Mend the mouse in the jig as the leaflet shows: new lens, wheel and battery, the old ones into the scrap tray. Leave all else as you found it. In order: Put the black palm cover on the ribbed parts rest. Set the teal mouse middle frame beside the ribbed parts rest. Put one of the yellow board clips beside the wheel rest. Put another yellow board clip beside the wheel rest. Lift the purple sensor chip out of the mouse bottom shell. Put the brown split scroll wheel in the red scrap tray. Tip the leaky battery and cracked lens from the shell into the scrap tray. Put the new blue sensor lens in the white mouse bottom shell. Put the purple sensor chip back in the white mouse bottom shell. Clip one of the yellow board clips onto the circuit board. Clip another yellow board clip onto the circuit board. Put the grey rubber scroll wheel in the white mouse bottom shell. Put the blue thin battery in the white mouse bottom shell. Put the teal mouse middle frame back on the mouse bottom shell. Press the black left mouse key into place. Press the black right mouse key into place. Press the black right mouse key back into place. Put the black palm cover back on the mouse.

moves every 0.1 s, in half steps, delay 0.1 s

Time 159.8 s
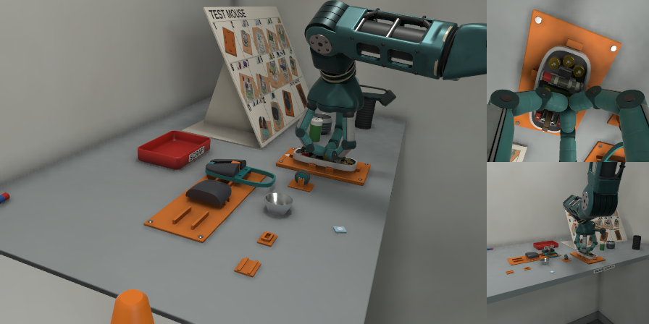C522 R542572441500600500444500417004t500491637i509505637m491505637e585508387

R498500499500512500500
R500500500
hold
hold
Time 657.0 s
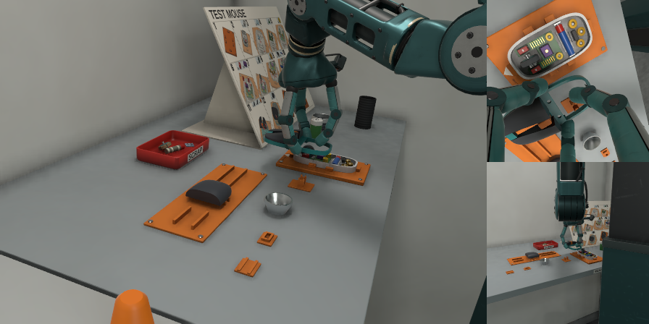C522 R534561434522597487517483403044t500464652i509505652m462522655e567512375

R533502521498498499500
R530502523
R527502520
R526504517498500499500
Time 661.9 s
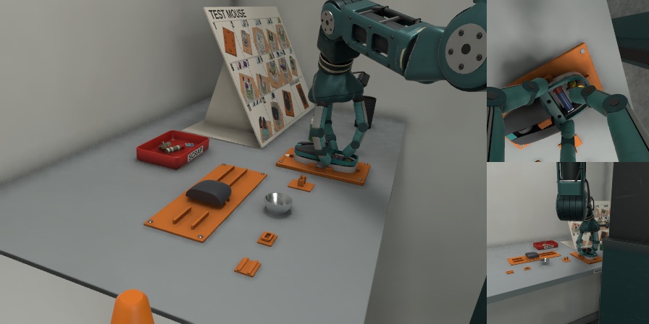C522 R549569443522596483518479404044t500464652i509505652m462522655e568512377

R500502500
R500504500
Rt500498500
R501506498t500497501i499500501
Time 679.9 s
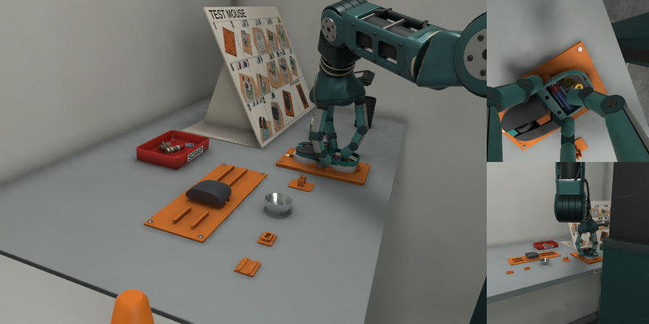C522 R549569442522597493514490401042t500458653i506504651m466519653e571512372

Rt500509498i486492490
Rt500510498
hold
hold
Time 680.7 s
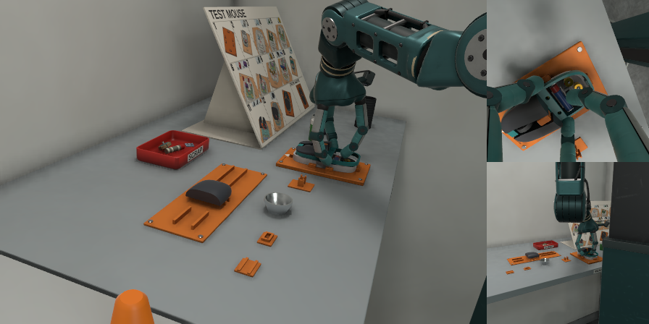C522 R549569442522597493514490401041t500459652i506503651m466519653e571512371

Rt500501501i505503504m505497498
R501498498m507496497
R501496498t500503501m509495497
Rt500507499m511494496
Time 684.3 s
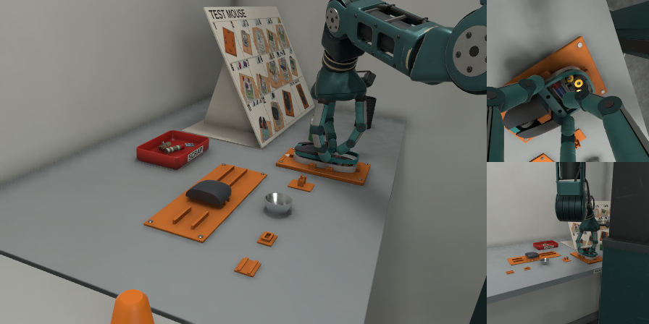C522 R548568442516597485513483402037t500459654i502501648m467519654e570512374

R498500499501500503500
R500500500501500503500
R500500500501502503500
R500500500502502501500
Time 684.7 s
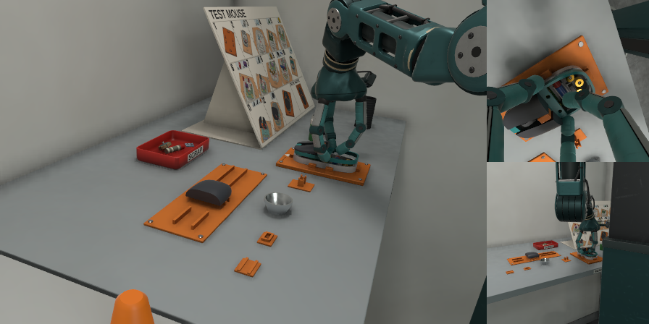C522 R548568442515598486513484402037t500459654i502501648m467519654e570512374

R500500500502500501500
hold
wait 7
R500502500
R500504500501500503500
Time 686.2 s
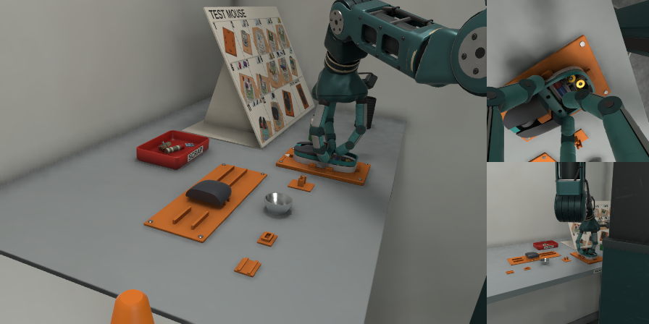C522 R548568442513598487513486402036t500460654i502501648m468518654e570512373

R500504500500502500500t500499498m501499498
Rt500498497m502499497
R500504500t500498496m501499497
Rt500500497m503498497
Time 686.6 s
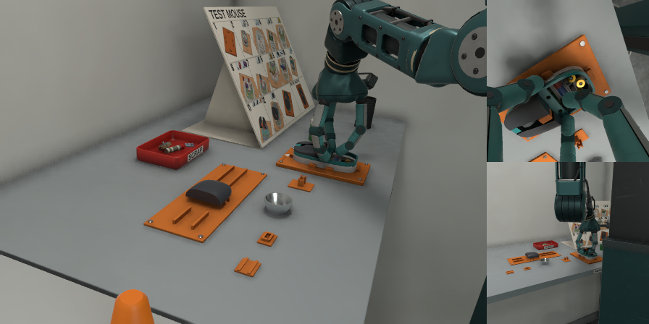C522 R548569442513598487512486402036t500458652i502501648m469518652e570512373

Rt500502499m504498499
Rt500504502m504498501
hold
hold
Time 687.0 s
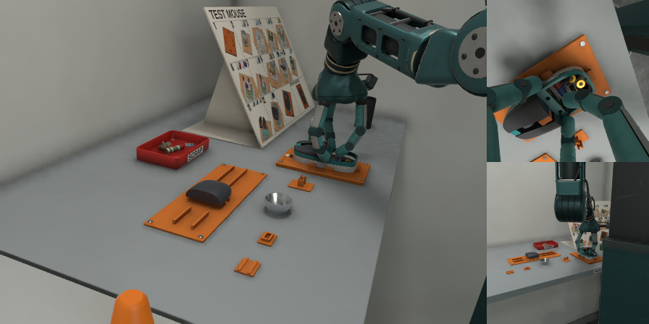C522 R548569442513598487512486402036t500458650i502501648m469518651e570512373

Rm501499501
hold
Rm502499501
Rt500495500i506503504m493504501
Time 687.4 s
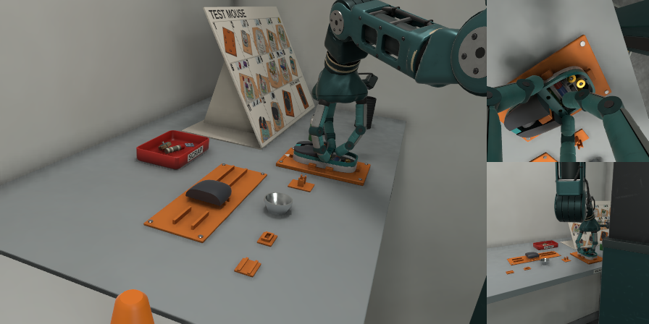C522 R548569442513598487512486402036t500459652i502501648m469518653e570512373

Rt500491500m488507500
Rt500489499m489506499
Rt500497500m490506499
Rt500503500m499501499
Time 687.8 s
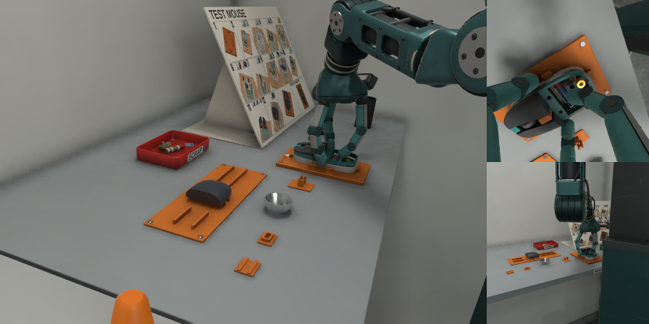C522 R548569442513598487512486402052t500451652i507504652m460523653e570512373

Ri501501501m503498500
Rt500503500i502501502m505497500
hold
Rt500501500i503501502
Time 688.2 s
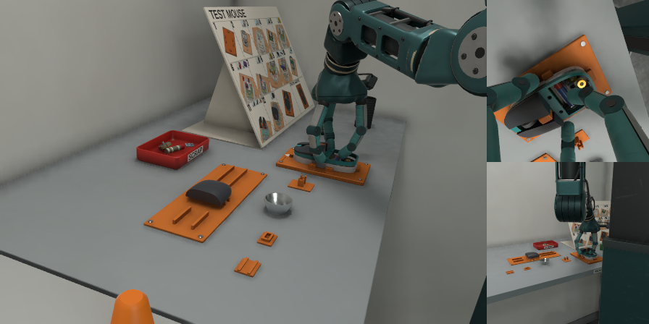C522 R548569442513598487512486402051t500453652i507504652m460523652e570512373

hold
hold
Ri503502501
hold
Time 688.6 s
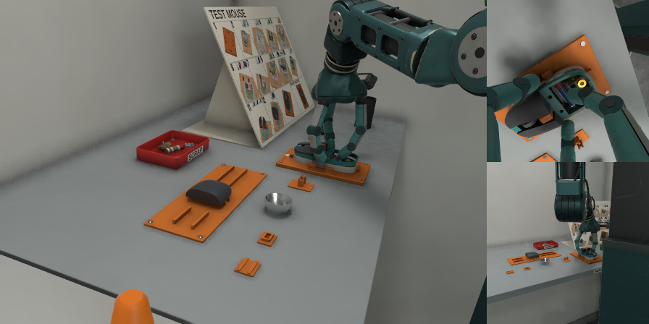C522 R547569442513598487512486402049t500454652i507504653m461522652e570512373

Ri504502500
hold
hold
R500496500i501501501
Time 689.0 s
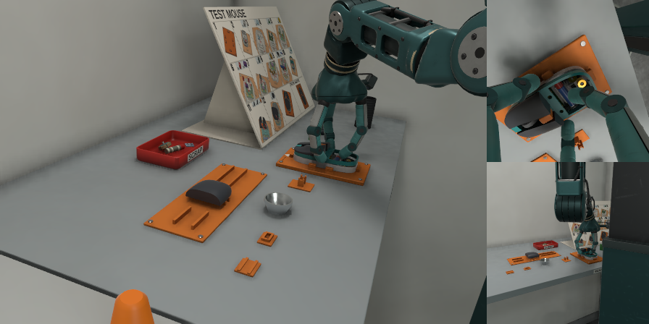C522 R548569442513598487512486402050t500454652i508505652m461522652e570512373

R497492501i500500501
R493490502503500503500i498499501
R491490503505500504500
R491492503505500504500i498499499
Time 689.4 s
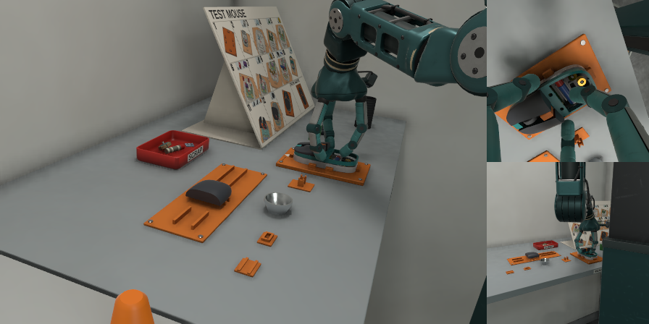C522 R547568443512599488512486402051t500454652i509505653m461522652e571512373

R491496503506500502500
R489498503506500502500t500499500
R489498503507500504500
R491500503507500504500
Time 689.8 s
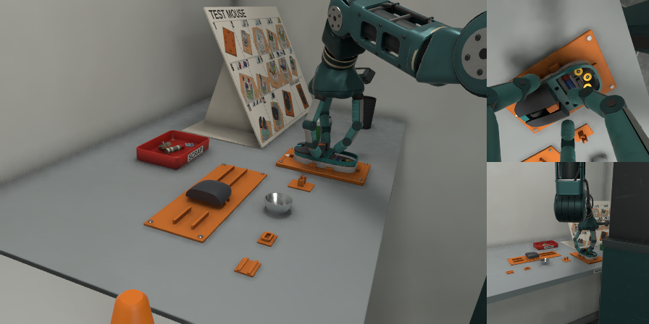C522 R545566443511599492512491401049t500454652i507504652m461522652e571512372

R491500501505500504500
R493502502503500503500
R497504501504500501500
hold
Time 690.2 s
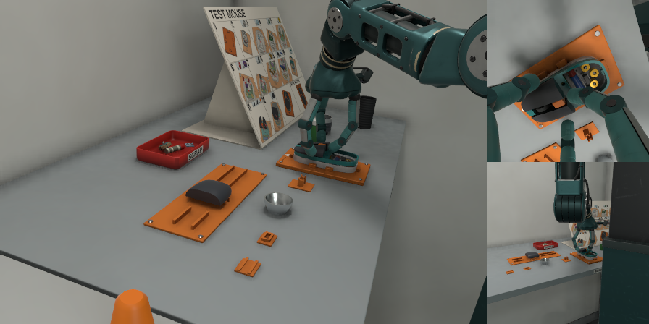C522 R543566444508600496513495401049t500454652i507504652m461522652e571513371

R500500500
hold
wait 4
R499502502
R499504502
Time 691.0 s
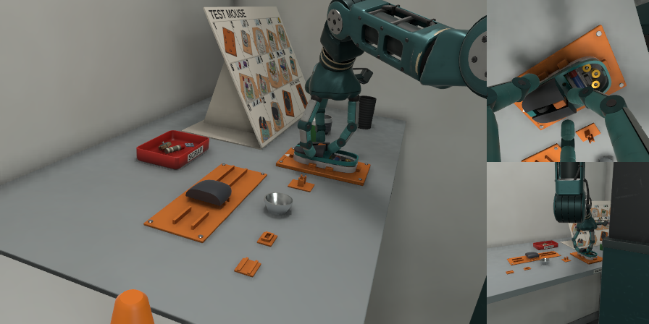C522 R543567444508600497513496401049t500454652i507504652m461522652e572513370

hold
R502502501
R502504501
R500504500
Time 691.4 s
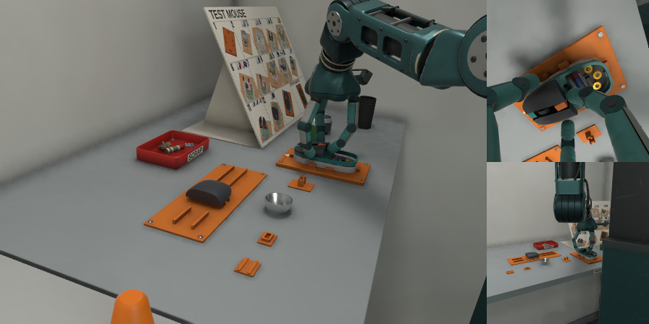C522 R543567444508600497512496401049t500454652i507504652m461522652e572513370

hold
R498504499i500500501
hold
R498506499i501501502
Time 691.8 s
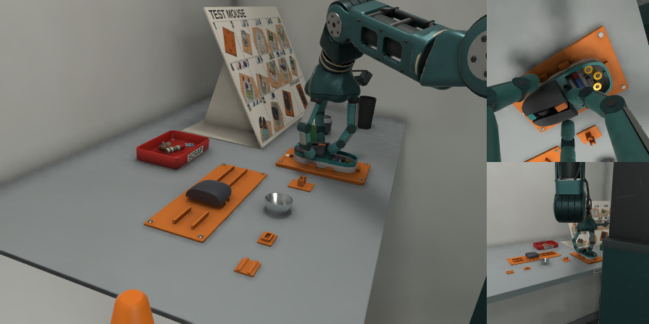C522 R543568444508600497512496401049t500454652i507504652m461522652e572512370

R497508501
Ri502501502
Ri503501502
hold
Ri503502502
R500510500
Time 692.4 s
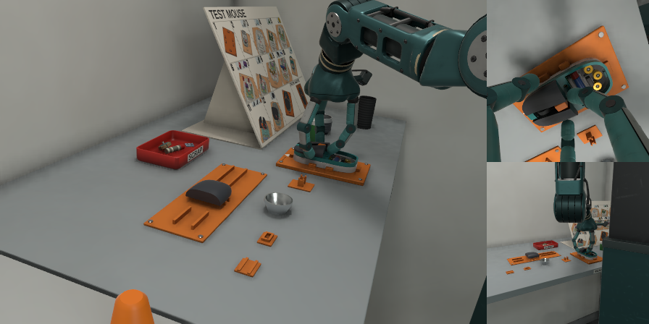C522 R542568445508600497512497401049t500454652i507504652m461522652e571512371

Ri504502502
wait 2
R498504499
R498500499i504502503
R500496500i504502503
R503492499i503502502
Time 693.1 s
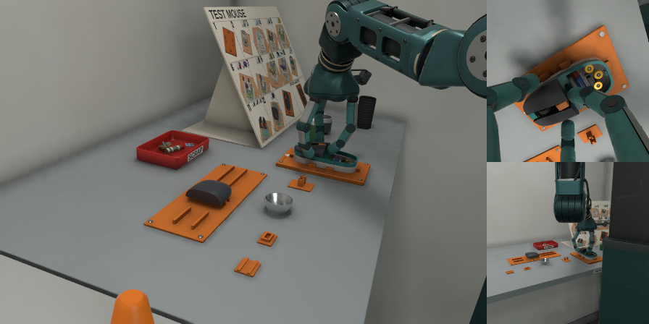C522 R542567445508600497512496401051t500454652i509505653m461522652e571513371

R503488499i500500501
R500484500i497499498
R499484502i497498498
R499484502
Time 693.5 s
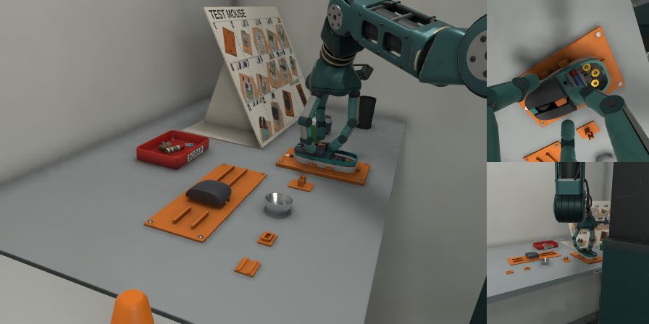C522 R543565444508600497512496401051t500454652i509505654m461522652e571513371

R499486502
R500490500
hold
hold
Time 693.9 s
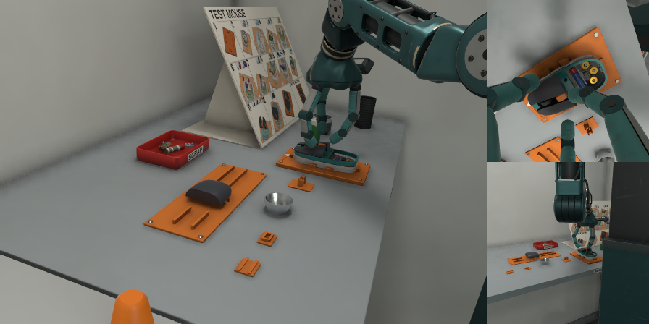C522 R543562445508600497512496401050t500454652i508505653m461522652e571513371

hold
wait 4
Ri501501499m484509500
hold
Rm484509500
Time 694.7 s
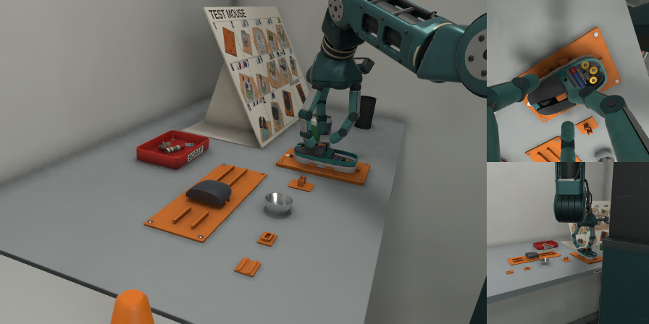C522 R543562445508600497512496401055t500454652i508505652m454526653e571513371

Rm489506499
Rm492505500
Rm493504500
Rm495503500
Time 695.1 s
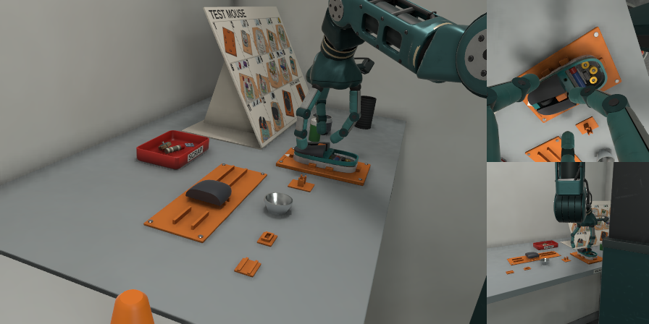C522 R543562445508600497512496401067t500454652i509505652m440535653e571513371

Rm495503500
Rm495503500
Rm496503500
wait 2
R502500507
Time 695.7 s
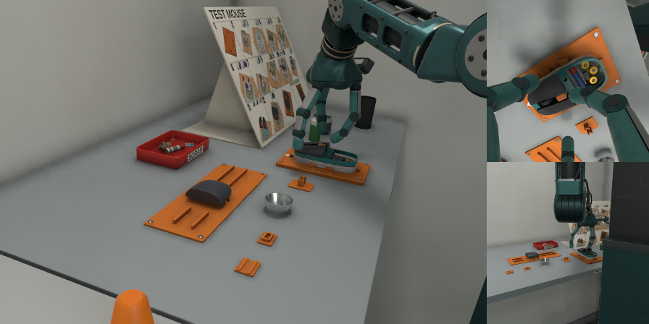C522 R543562445508600497512496401073t500454652i509505652m432539653e571513371

R504500512
R504502514
R504506514
R503506509
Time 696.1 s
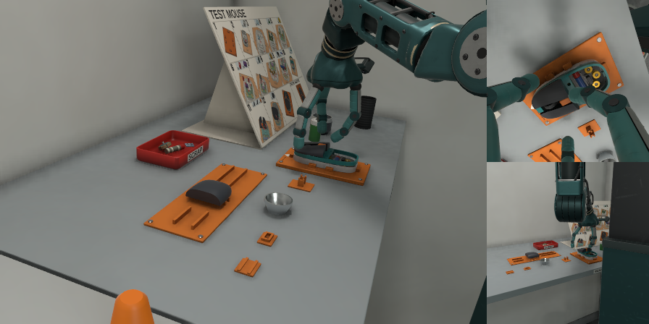C522 R543563447507600497513496401074t500454652i509505652m432539653e571512372

R504506508
R504508508
R503510505
R501510504
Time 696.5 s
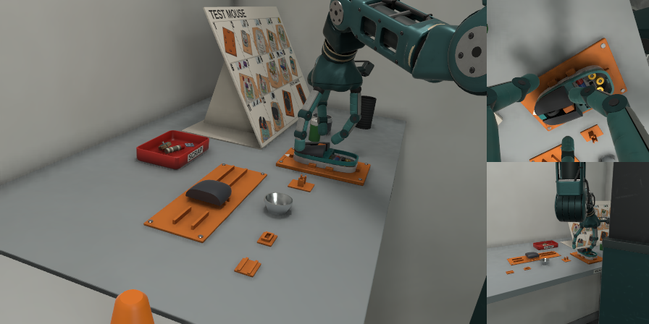C522 R544564449508600497512496401074t500454652i509505652m432539653e570512374

R499512502
R500508500
hold
hold
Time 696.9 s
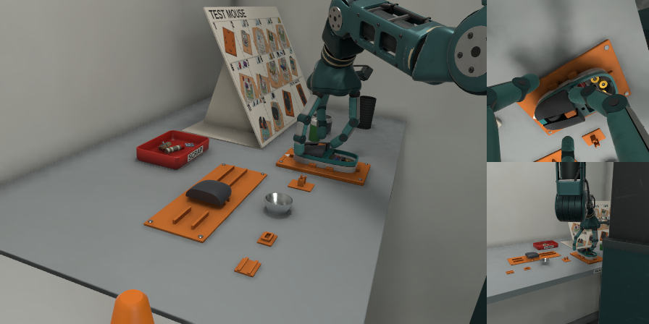C522 R544566449508600497512496401074t500454652i509505652m432539653e570512374

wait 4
R500502500
R498504499
R499506502
R499506502
R500504500
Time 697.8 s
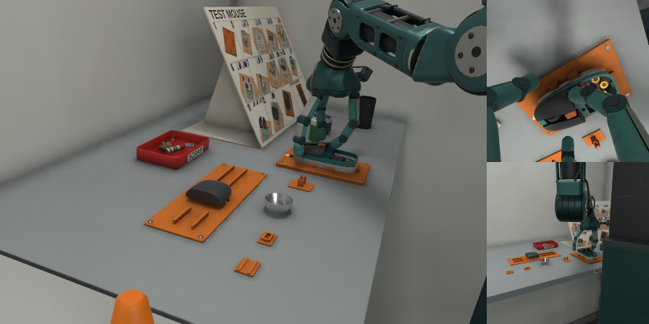C522 R544567449508600497512496401074t500454652i509505652m432539653e570512374

hold
R501502498
R500504500
hold
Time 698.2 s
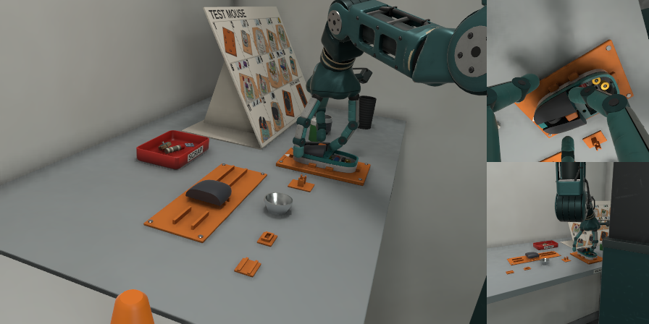C522 R544568449508600497512496401074t500454652i509505652m432539653e570512374

hold
Ri500500501
Ri500500502
hold
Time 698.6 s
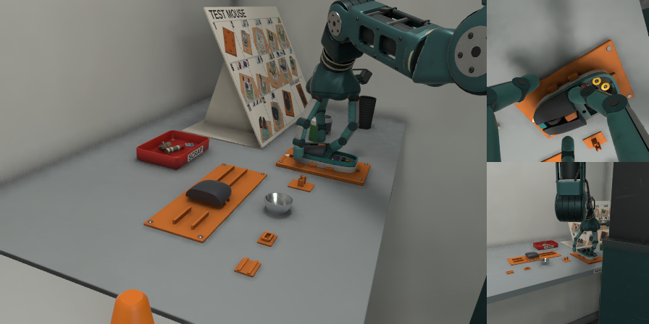C522 R544568449508600497512496401073t500454652i509505652m432539653e570512374

hold
hold
R500504500i502501500
R500506500i502501499
Ri504502499
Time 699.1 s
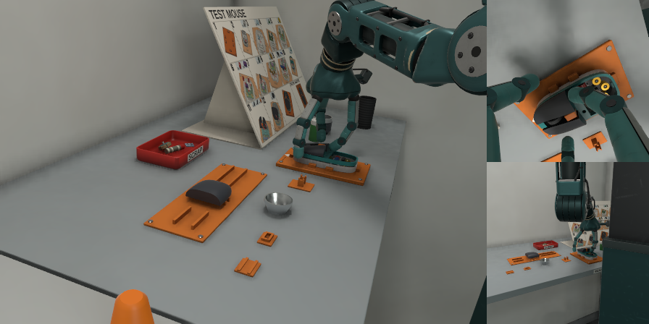C522 R544568449508600497513496401073t500454652i508505653m432539653e570512374

R500506500i504502499
R501506498
R501506498i503501502
Ri500500502
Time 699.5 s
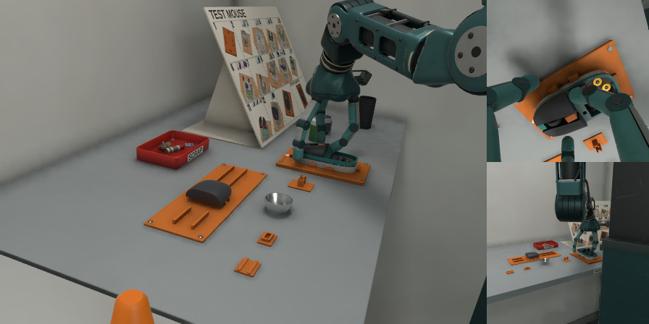C522 R544569449508600497513496401074t500454652i510506650m432539653e570512374

Ri495497501
Ri493496500
Ri493496500
Ri496497501
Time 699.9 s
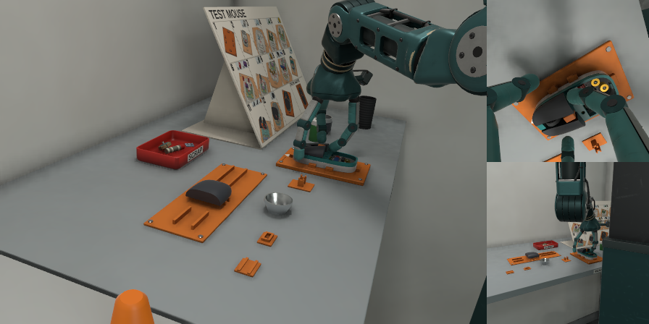C522 R544568449508600497513496401072t500454652i506504651m432539653e570512374

Ri499500502
Ri503502502
Ri507504501
Ri507504500
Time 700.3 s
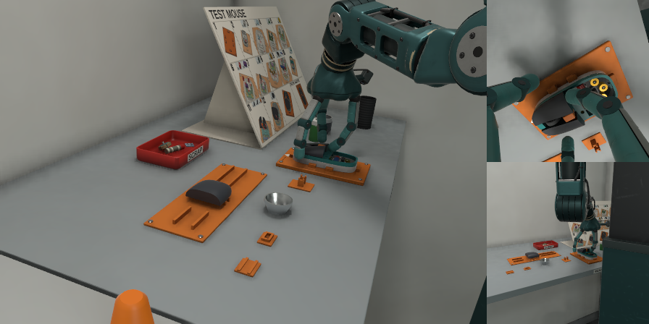C522 R544568449508600497512496401071t500454652i506503653m432539653e570512374

Ri507504500
Ri508505501
R501500498i508505503
R501496498i507504505
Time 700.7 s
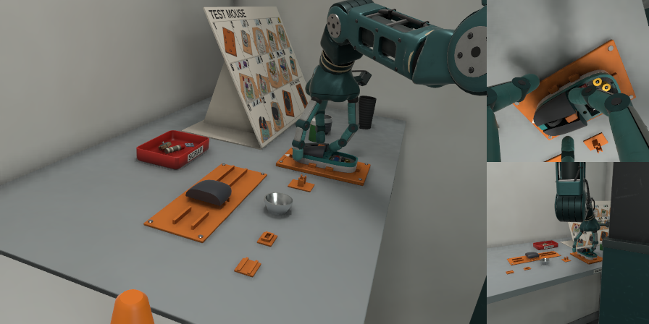C522 R544569449508600497513496401074t500454652i510506650m432539653e570512374

R501492498i499500502
R501488496i496498501
R499490491i495497499
R494494485i496498499
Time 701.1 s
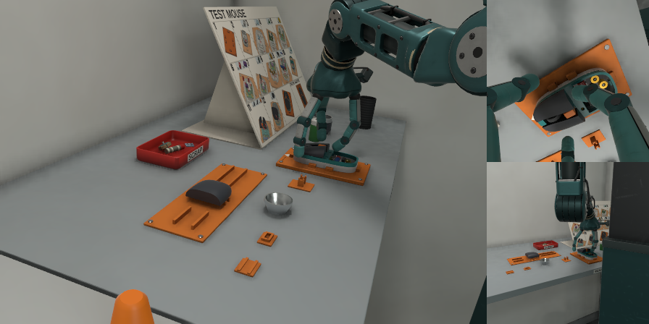C522 R544567449507600497512496401076t500454652i512507654m432539653e570512373

R493496483
R493498483
R494500487
R495502490
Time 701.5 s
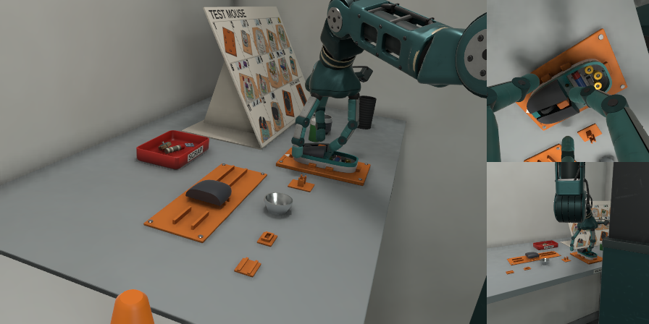C522 R543566445508600497513496401074t500454652i509505653m432539653e571513371

hold
hold
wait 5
R498502499
R498506499
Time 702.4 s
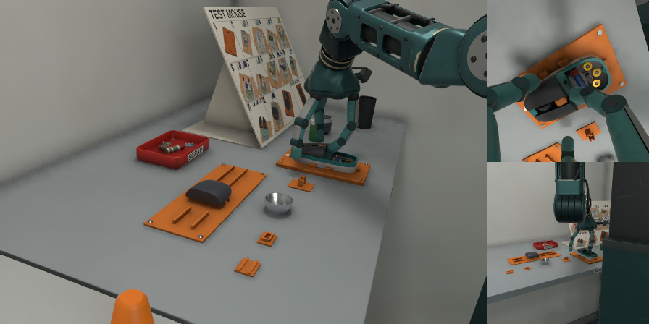C522 R542566444508600497512496401074t500454652i509505653m432539653e572513370

R498508499
R497506501
R499506502
R500504500
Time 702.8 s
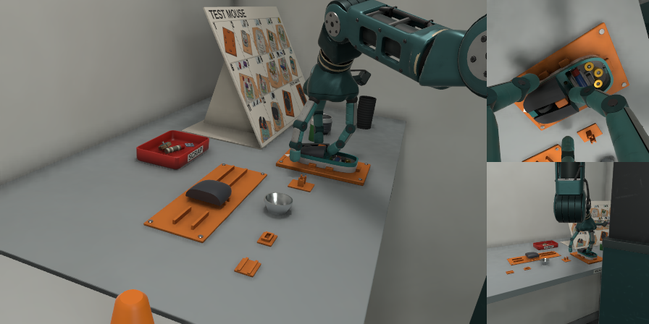C522 R542568444508600497512496401074t500454652i509505653m432539653e571513371

R501504498
R500506500
R500506500i500500499
R500506500i501501500
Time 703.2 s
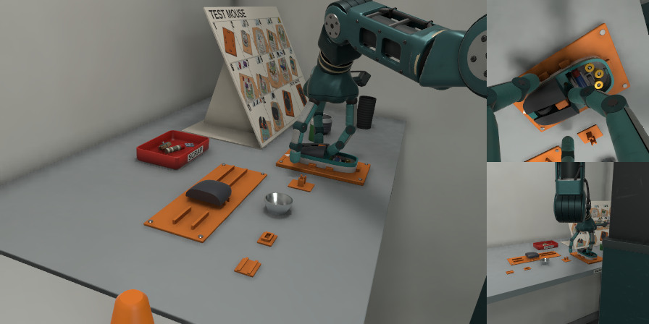C522 R542568444508600497513496401073t500454652i508505652m432539653e571512371

hold
Ri502501502
Ri503502503
Ri502501503
hold
Ri503502503
hold
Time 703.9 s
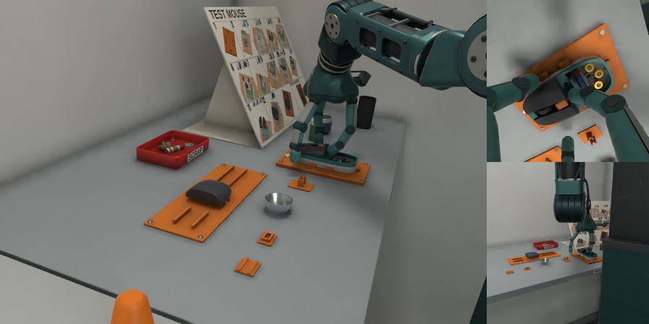C522 R542568444508600497512496401073t500454652i508505653m432539653e571512371

Ri504503503
Ri505503503
Ri506503502
hold
R501502498i507504502
R501494498
R501486498i505503502
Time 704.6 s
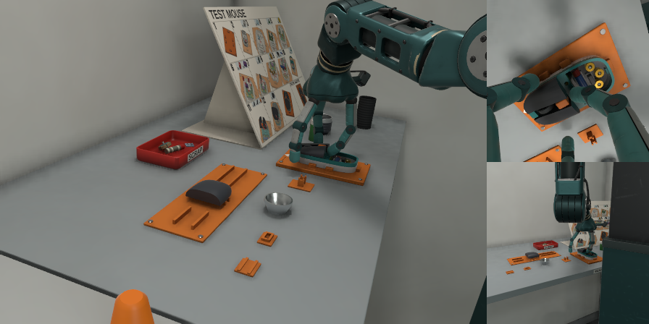C522 R542568444508600497512496401075t500454652i511507653m432539653e571513371

R501480498i499499500
R497478497i495497499
R493480496i495497498
R486486497
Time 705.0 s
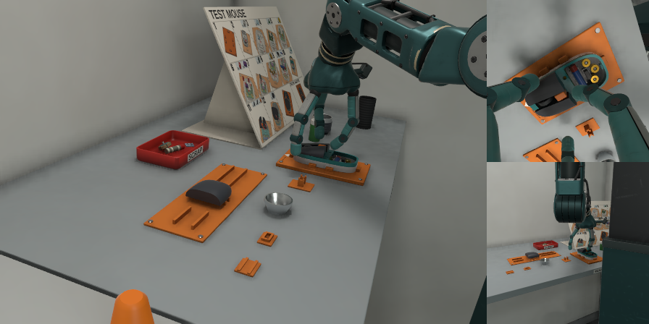C522 R541564444507600497512496401076t500454652i511507654m432539653e572513370

R482494498
R482498498
R484500497
R490504499
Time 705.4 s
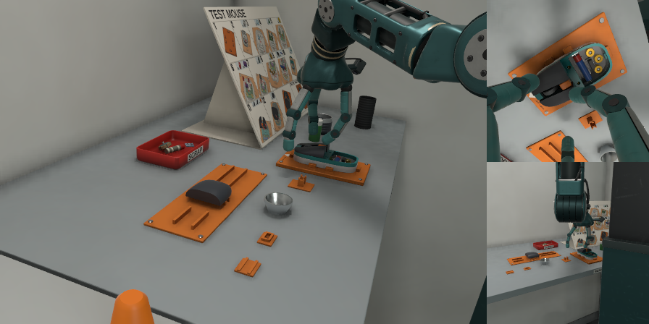C522 R538562443508600497513496401074t500454652i509505653m432539653e571512372

R494508500
R498508499
R500506500
R500506500
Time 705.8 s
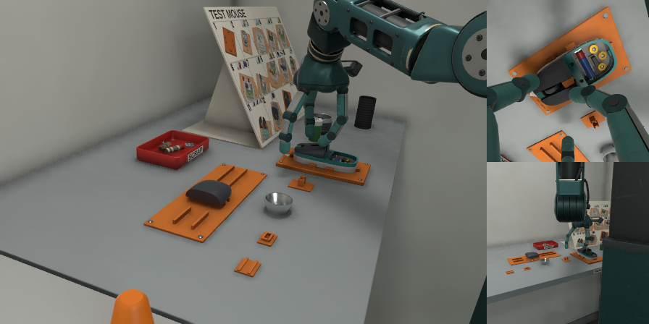C522 R537564443508600497512496401074t500454652i509505653m432539653e570512372

R500506500
R500506500
R501506498i499500500
hold
